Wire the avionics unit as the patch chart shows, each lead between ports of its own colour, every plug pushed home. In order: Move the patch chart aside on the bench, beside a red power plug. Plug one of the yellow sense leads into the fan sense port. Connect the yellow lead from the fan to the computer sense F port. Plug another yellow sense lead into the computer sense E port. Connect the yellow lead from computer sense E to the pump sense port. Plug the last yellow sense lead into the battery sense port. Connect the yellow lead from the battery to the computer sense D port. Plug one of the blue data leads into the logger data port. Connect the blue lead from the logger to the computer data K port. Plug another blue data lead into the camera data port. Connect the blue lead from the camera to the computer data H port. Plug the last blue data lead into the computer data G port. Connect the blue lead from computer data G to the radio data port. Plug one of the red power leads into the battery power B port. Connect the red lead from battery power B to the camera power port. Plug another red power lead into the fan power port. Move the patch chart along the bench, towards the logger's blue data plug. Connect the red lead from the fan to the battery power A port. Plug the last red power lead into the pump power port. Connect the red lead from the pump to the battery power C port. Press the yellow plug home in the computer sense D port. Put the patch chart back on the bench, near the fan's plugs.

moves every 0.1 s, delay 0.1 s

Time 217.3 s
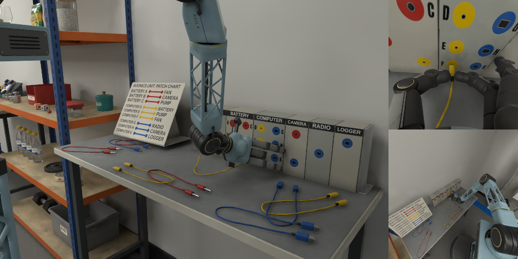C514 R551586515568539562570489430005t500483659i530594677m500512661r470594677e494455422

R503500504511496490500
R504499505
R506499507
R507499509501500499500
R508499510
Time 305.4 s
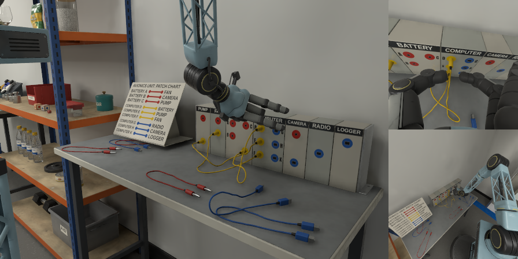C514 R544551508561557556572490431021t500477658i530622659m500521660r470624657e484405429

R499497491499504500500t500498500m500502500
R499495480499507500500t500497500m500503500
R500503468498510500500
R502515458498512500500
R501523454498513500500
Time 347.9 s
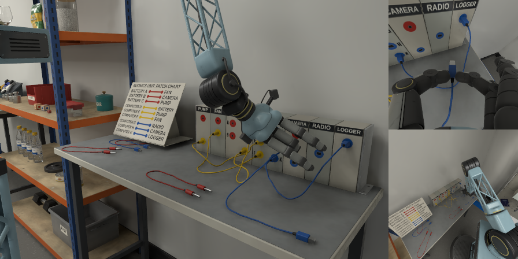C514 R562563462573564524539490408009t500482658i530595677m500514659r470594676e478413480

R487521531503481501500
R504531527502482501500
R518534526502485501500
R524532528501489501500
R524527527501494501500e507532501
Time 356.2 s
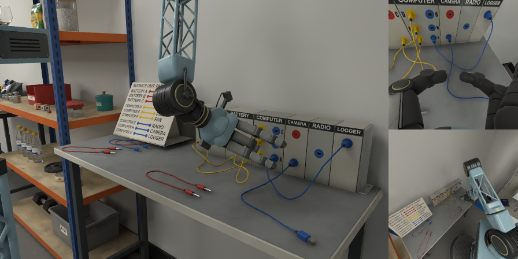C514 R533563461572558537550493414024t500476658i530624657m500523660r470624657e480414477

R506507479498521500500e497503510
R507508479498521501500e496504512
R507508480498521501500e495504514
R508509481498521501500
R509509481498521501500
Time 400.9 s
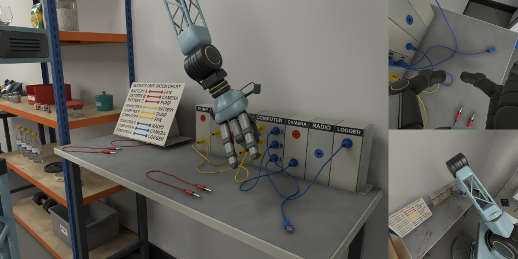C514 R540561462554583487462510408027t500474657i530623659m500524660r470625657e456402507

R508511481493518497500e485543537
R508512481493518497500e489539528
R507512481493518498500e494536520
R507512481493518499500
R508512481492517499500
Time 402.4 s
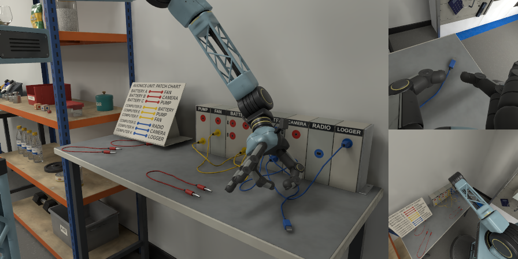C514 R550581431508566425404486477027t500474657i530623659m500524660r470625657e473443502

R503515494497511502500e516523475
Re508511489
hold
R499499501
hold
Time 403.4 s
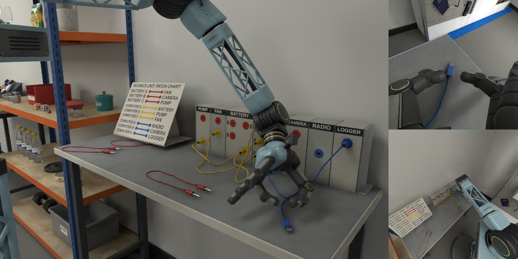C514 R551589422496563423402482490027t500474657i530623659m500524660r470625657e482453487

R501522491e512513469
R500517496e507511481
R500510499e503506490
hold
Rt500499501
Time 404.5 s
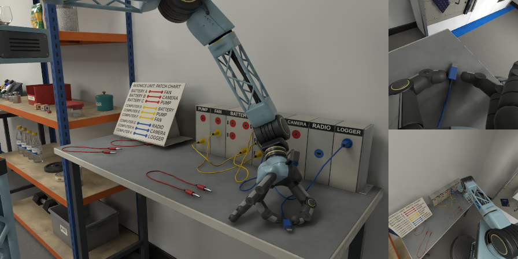C514 R551597420497563423402484491027t500474657i530623659m500524660r470625657e487458474

Rm500495500
Rt500504500m500495500
Rm500495500
Rt500504499m500495500
Rt500499499m500499500
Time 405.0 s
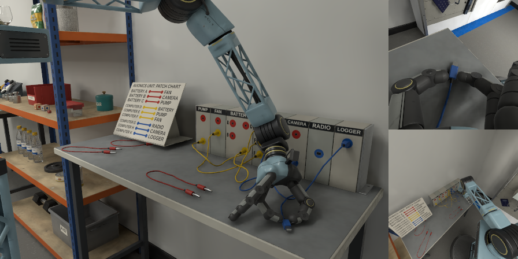C514 R551597420497563423402483491014t500479658i530622660m500517660r470625657e487458475

Rt500507496i500501499m500489494r500497502
Rt500514491i500497502m500477485r500494505
Rt500520488i500494505m500470478r500493506
R499498500i500493506r500492506
R499495501t500520488i500495504m500469478r500492506
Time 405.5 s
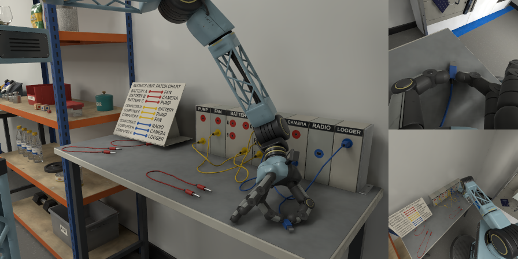C514 R551597420496563423402483491010t500481657i530616664m500514659r470620661e487458474

R499491502t500519489i500495504m500471480r500492506
R500487504t500516491i500494504m500475484r500492505
R500484506t500512493i500493505m500480488r500492505
R500483507t500509496m500485492r500492505
R500488505i500498501r500492505
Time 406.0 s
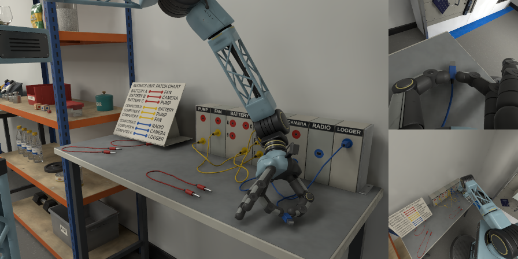C514 R551592422496563423402483491009t500482657i530608671m500514660r470607670e487453475

Ri500501499m500485491r500492504
hold
hold
R501492502500492500500t500509495i500506496r500497501
R502484504500485499500
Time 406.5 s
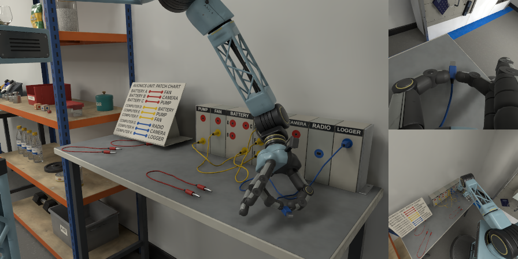C514 R551589423496563423402483491009t500481658i530601674m500514660r470597675e487451476

R504481509500481498500t500510495m500483490
R506484512500481498500t500512493m500480487
R509488514501481498500t500514492m500477485e483481530
R510489514501481498500r500499500e481485532
R509489515501480498500e480491534
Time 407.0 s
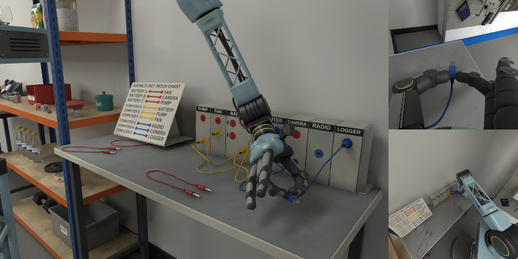C514 R555582427521564426409485461009t500482658i530602674m500514660r470595676e481439488

R510489515500480498500t500516491m500474482e478496536
R510490515501481499500t500518489m500472479r500501500e475501539
R509491515501482499500t500520488m500469477e472509542
R507492512501486498500e475512536
R505495508500490499500t500521487m500468476e480512527
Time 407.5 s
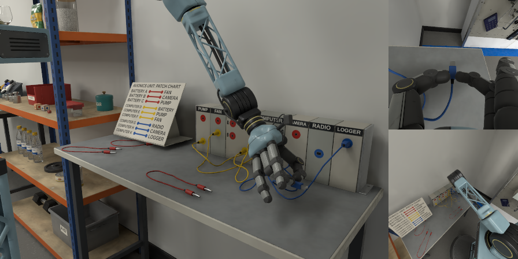C514 R560578434544564437425488435009t500482658i530602674m500514660r470594676e469437507

R504496505500492499500e484512521
R505497506500492499500t500518490i500504497m500471480r500498501e484517521
R504497506501493499500t500514492i500502499m500475484r500494502e481519523
R502497504500494500500t500511494m500480488r500494502e489511513
R501497502500493500500t500509495i500504498m500483490r500497501
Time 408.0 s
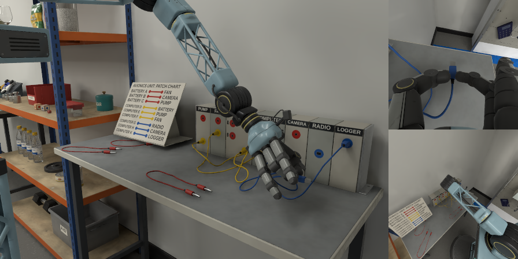C514 R563575439556564448438490422008t500482658i530602674m500514660r470592677e460445519

R505495505501491499500i500504498r500502499e527456462
R508493508501489499500t500511494i500503498m500480488r500504499e529456456
R508492512501487499500t500513492i500503498m500476484e527460453
R508490514502484499500t500515491i500501499m500474482r500503499e527459446
R510487513503481499500t500517489m500471479
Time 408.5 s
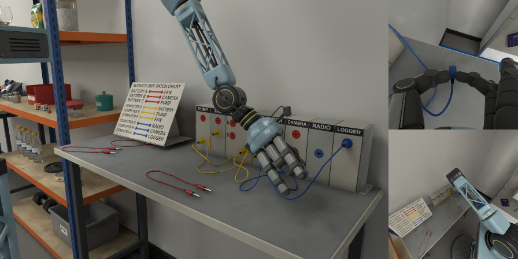C514 R565573441563564456450490414009t500482658i530606672m500514660r470593677e469430505

R511486512503480500500t500519488i500499501m500468476
R509486514503480500500t500520487i500497502m500467475
R507484513502480499500i500498501
R506483510502480499500i500501499
R504482508503480500500i500500499
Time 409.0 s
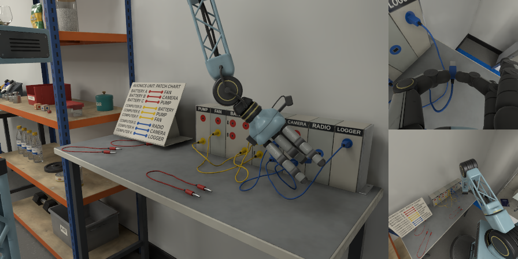C514 R571566450575564483483493402008t500482658i530604673m500514660r470594677e478414481

R503480506503479501500i500498501
R500478504503479500500i500496502
R500482504503480500500i500495503
R502488507503480501500e504487454
R505497508502479501500e507498455
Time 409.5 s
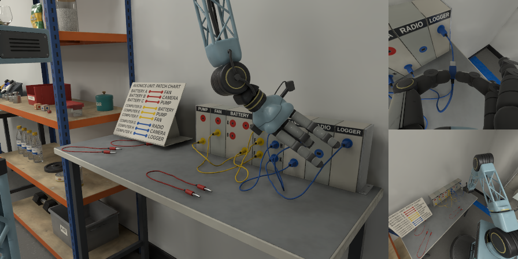C514 R572556455576564511518497402008t500482658i530601674m500514660r470594676e481403457

R507508508502479501500
R509515507502480501500
R511516508502480501500
R514516512502482501500
R518518516502485501500
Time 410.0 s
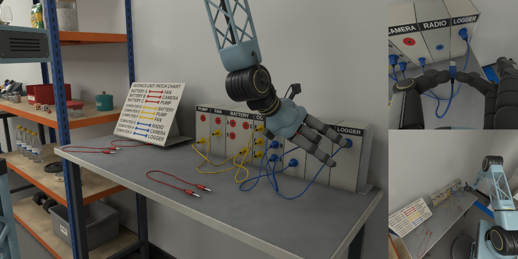C514 R575560460566565538550500414008t500482658i530599675m500514660r470594676e485408437

R521522520501490501500
R523523523
R521520524
R518517520500500499500
R512511513
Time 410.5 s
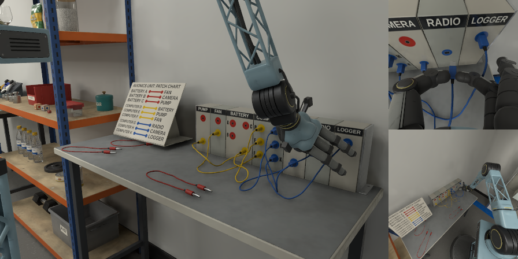C514 R585570471558565549563502422008t500482658i530599675m500514660r470594676e490423433

R505506505t500521486m500467476
Rt500520487m500469478r500499500
Rt500517489i500498501m500473482r500496501
R500500500t500514492i500496502m500478486r500493503
Rt500511494i500497501m500483490r500496502
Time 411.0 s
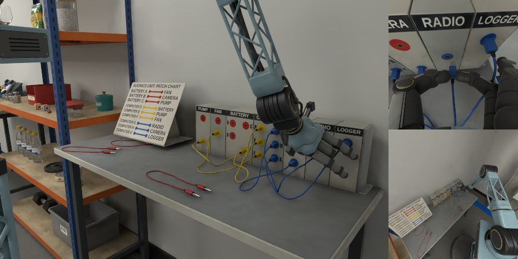C514 R588573474559564549563501422008t500482658i530598675m500514660r470593677e491427435

R500501505i500499500r500501500
R499501512r500503499
R499502514i500499500r500504498
R501501510t500512493m500480488
R503500505t500514492m500477486r500503499
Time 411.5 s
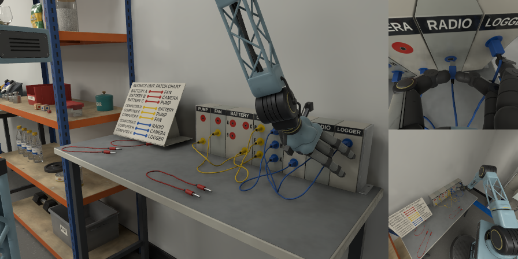C514 R588574478559564549563501422008t500482658i530597675m500514660r470592678e491428437

R503499504t500516490m500474483
R503499505t500518488m500471480
R503499506t500520487m500469477
R503500505t500521486m500467476
hold
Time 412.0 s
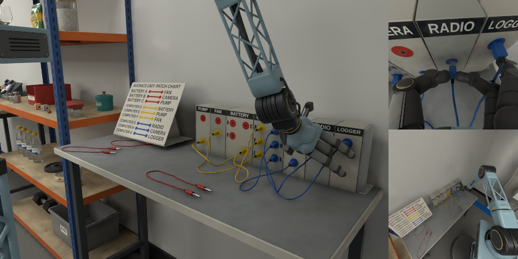C514 R589574479560564548562502421008t500482658i530597675m500514660r470595677e492428438

hold
R502499503
hold
R502498503
hold
R502497503
hold
R503498502
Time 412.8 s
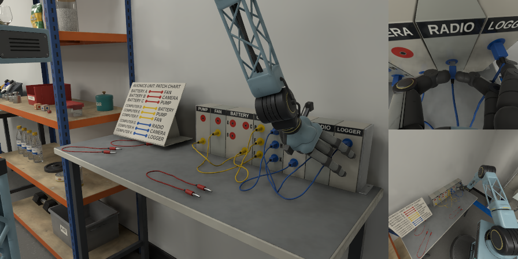C514 R590573479560564548561502421008t500482658i530598675m500514660r470595677e492428438

R503500502
R502501503
R502502503
R501502504
hold
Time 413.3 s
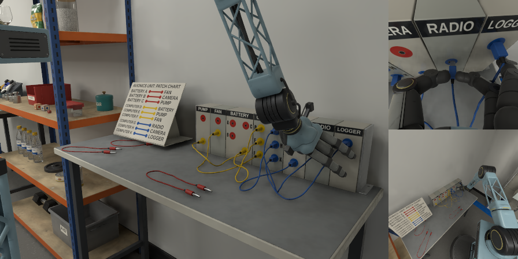C514 R590574479560564548562502421008t500482658i530598675m500514660r470595677e492429438

R500500505
R500498505
R501498504
R502498503
hold
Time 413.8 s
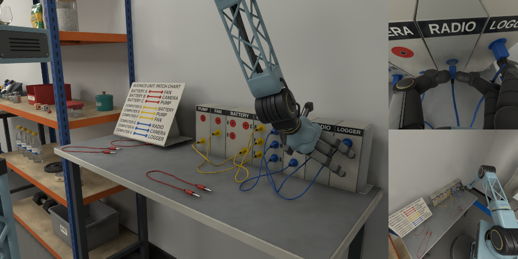C514 R589574479560564548562502421008t500482658i530599674m500514661r470595677e492428438

hold
R503499503
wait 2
R503500503504496495500
R503500502508495489500e504520491
R504500502510494485500
R504499502510494484500
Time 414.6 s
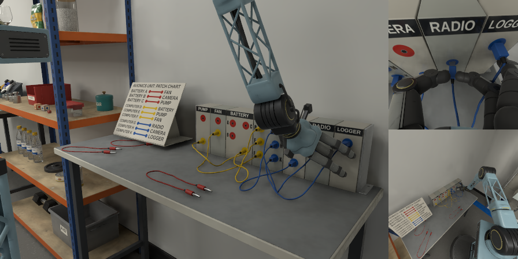C514 R590574479563557553564502423008t500482658i530598674m500514661r470595677e492432436

R504498503511494484500
R504497503512494485500
R505497504513495485500
R504497504512495486500
R505497506508496490500
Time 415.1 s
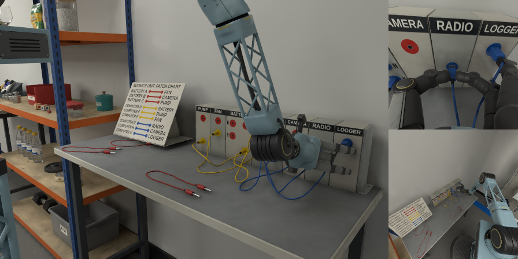C514 R591574480568528567570499429008t500482658i530598675m500514661r470595677e494449427

R506498508
R508497510
R509497512
R511497513
R512497514
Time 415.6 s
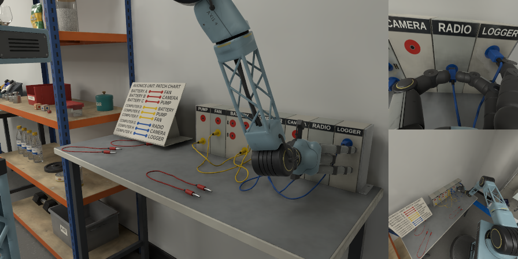C514 R591574480568519571572498431009t500482658i530597675m500514660r470595677e494457425

hold
R510498514
hold
R507499510
hold
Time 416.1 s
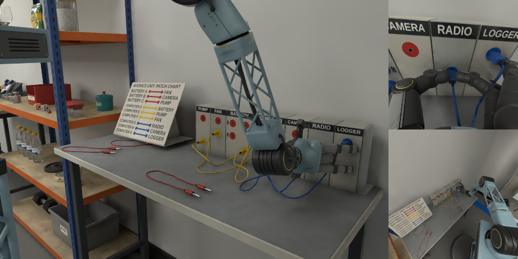C514 R593573481569518570571498430009t500482658i530601673m500514660r470595677e494457425

R506499508
R503499505
R500499503t500521487i500495502m500469478r500501499
R500499503t500513492i500505498m500480487r500512494
Rt500501498i500512493m500498497r500517491
Rt500495500i500519487m500507500r500521487
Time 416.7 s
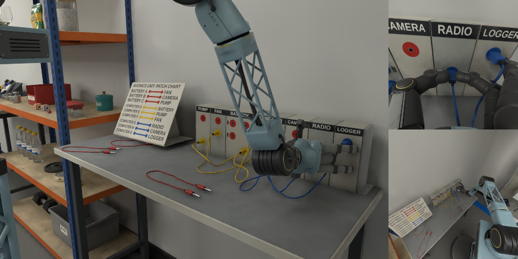C514 R593573481569517570572498430008t500482658i530602672m500514660r470598675e494457425

Rt500494500i500518487m500508500r500515489
Rt500494501i500513490m500508501r500512490
R501499499t500497501m500505501r500508493
Rt500499500i500501499m500503501
R499498498498500501500r500503498
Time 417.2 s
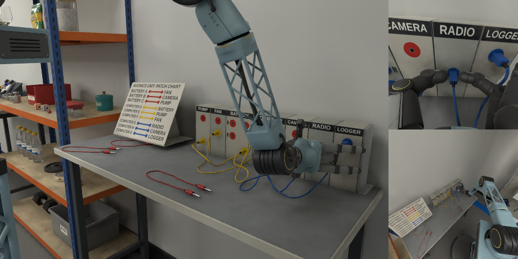C514 R593573482568518571572498431023t500476658i530625657m500522660r470622659e494457426

R495494496494500505500t500501500
R492489493491500508500
R490487490489500510500m500499500
R490488490488500511500
R491487490488500511500m500498500
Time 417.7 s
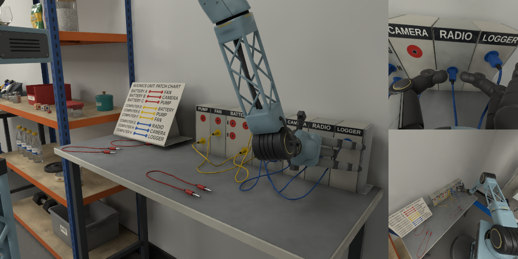C514 R590570479566531568572497431023t500477658i530625657m500524660r470625657e494444427

R491487490488500511500
R491487490488501511500
R493489491490501510500
R495493496494500506500m500499500
hold
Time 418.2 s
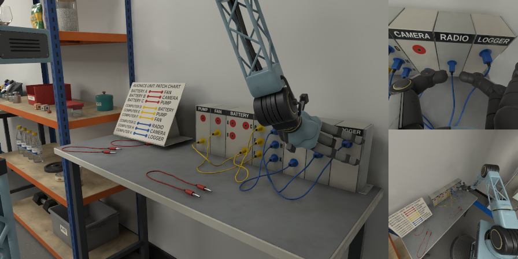C514 R586564474559555559572498431021t500477658i530625657m500522660r470625657e490424433

hold
hold
R499506499506500497500t500499500m500501500
R498512497513500495500
R498519494517500494500
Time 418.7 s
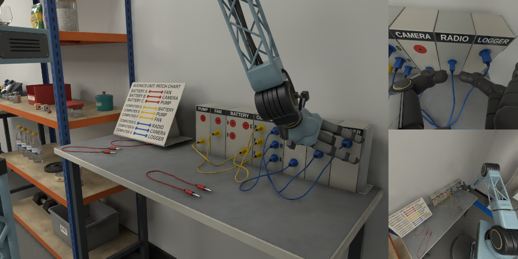C514 R585564474559555560572498431021t500477658i530625657m500521660r470625657e490423433

R500519496518500493500
R500520500518501493500
R502518503517502493500
R502512502512502495500
R501504501
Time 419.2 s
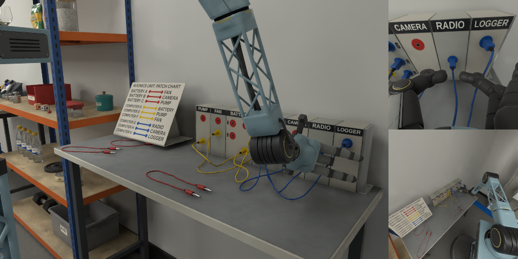C514 R585573473564529571572510431023t500476658i530625657m500522660r470625657e493447420

hold
hold
hold
hold
R503500505
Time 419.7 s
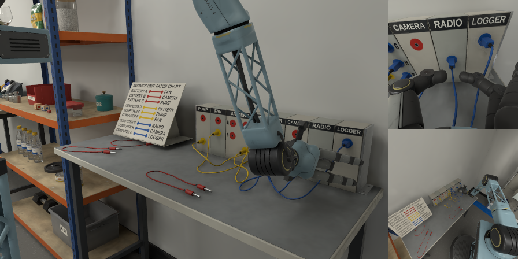C514 R586574473565524572571512431023t500476658i530625657m500522660r470625657e493451418

R507500510
R508501512
R507500508
R503499504
hold
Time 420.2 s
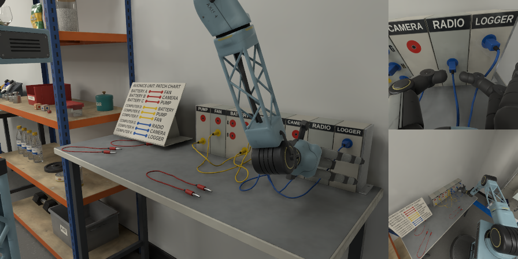C514 R589575477565524572572512431023t500476658i530625657m500522660r470625657e494453421

R500499501
Rt500502500m500498500
Rt500505500m500495500
Rt500505500m500495500
Rt500504500m500495500
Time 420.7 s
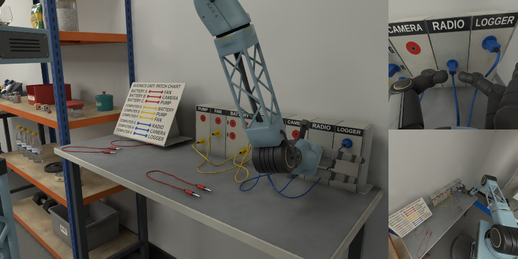C514 R589574477565524572571512431017t500479658i530625657m500519660r470625657e494453421

Rt500504500m500495500
Rm500495500
Rt500504500m500495500
Rt500504500m500495500
Rt500504500m500495500
